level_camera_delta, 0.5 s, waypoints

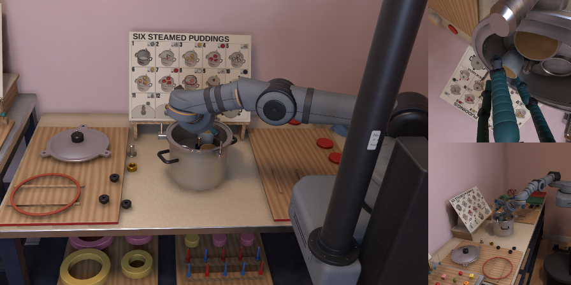R 26 711 1218, 23 61 76, -17 79 -59, 62. Base. Camera 864, 4 54 84, 100 -7 0

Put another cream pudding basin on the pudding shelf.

R500503500500500500497 B500500500
